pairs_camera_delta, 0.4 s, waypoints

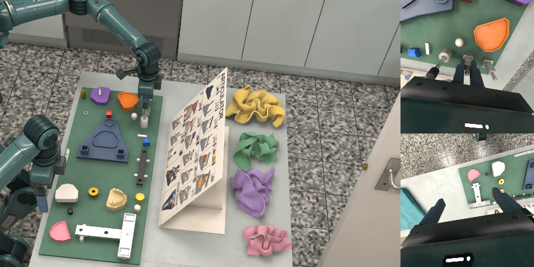R -371 133 1546, -10 66 75, 6 -75 66, 110. L -176 -101 2048, -10 66 75, 5 -75 66, 13. Base. Camera 1543, 10 -66 -75

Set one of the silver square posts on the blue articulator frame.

L: position x=-4 y=-29 z=-41 grip=-13 | base forward=+0 left=+0 turn_left=+0.0
